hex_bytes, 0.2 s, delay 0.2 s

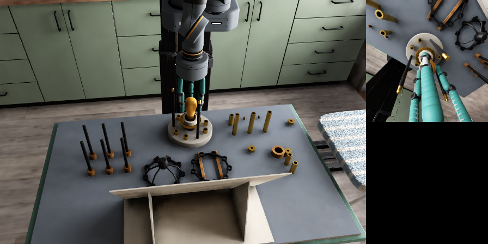R 32 718 842, 0 100 0, -3 0 -100, 52. Base. Camera 863, 0 69 72, 100 -1 0

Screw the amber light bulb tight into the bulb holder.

7FB8017FD801803420B40800800800
